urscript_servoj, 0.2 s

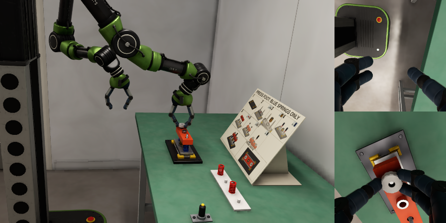R joints -11 31 46 17 -109 30, 565 -98 912, 5 -3 -100, 95 -30 6, 19, tips 0 -18 145, 12 17 146, -12 19 146. L joints -50 -24 115 -30 -68 -125, 288 46 947, -5 0 -100, 100 0 -5, 49, tips 0 34 145, 12 -33 147, -12 -33 147. Torso joints 816. Base. Camera 269 -1329 1366, 17 94 -30, 98 -16 7
servoj([-0.1964, 0.5406, 0.7957, 0.2994, -1.9033, 0.5188]) # right
rq_move(216) # right
set_thumb([0.000, -0.018, 0.145]) # right
set_index([0.012, 0.017, 0.146]) # right
set_middle([-0.012, 0.019, 0.146]) # right
servoj([-0.8703, -0.4112, 2.0158, -0.5186, -1.1953, -2.1828]) # left
rq_move(155) # left
set_thumb([0.000, 0.034, 0.145]) # left
set_index([0.012, -0.033, 0.147]) # left
set_middle([-0.012, -0.033, 0.147]) # left
set_torso([0.816])
set_base([0.000, 0.000, 0.0000])

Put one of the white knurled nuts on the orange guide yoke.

servoj([-0.1461, 0.4365, 0.9616, 0.5644, -1.7092, 1.0772]) # right
rq_move(246) # right
set_thumb([0.000, -0.004, 0.140]) # right
set_index([0.012, 0.007, 0.142]) # right
set_middle([-0.012, 0.005, 0.142]) # right
set_middle([-0.012, -0.032, 0.147]) # left
set_base([0.000, 0.000, -0.0001])
